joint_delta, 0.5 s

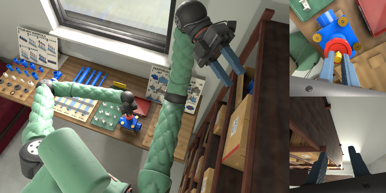R joints 86 -10 -2 106 40 90 73, 423 -305 1091, -63 -76 -13, 4 -19 98, 40. L joints 63 46 -83 120 -113 88 -56, 618 141 199, 0 0 -100, 77 -63 0, 15. Torso joints 843. Base. Camera 46 -250 1482, 49 23 -84, 44 -90 1

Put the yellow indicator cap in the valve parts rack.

L489412485478474518563493 B500500500
